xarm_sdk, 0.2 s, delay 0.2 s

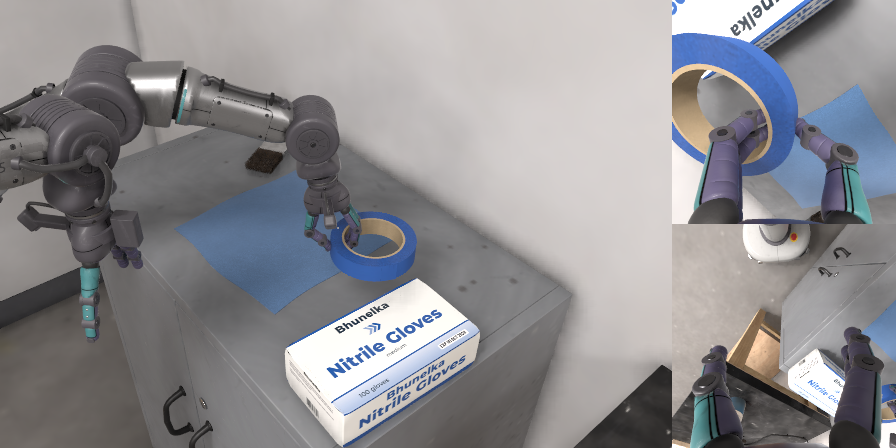R 275 28 218, 0 0 -100, 0 100 0, 83, tips 0 -50 96, 8 49 97, -8 49 97. L 472 243 120, 17 2 -98, -98 -12 -18, 11, tips 0 11 95, 8 -13 97, -8 -11 97. Camera 533 -398 662, -8 78 -62, 99 10 1
right.set_servo_cartesian([274.5, 27.6, 218.3, 180.0, 0.1, -180.0])
right.set_gripper_position(850)
right.move_thumb(0.0, -49.8, 96.1)
right.move_index(7.6, 49.0, 96.9)
right.move_middle(-7.6, 49.0, 96.9)
left.set_servo_cartesian([472.1, 243.4, 120.5, -169.8, 0.1, -82.9])
left.set_gripper_position(117)
left.move_thumb(0.0, 10.9, 95.5)
left.move_index(7.6, -12.5, 96.8)
left.move_middle(-7.6, -11.1, 96.7)

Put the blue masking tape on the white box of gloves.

left.set_servo_cartesian([482.8, 183.5, 116.9, -169.9, 0.2, -90.2])
left.set_gripper_position(0)
left.move_thumb(0.0, -10.8, 82.8)
left.move_index(7.6, 7.2, 87.4)
left.move_middle(-7.6, 8.9, 86.7)
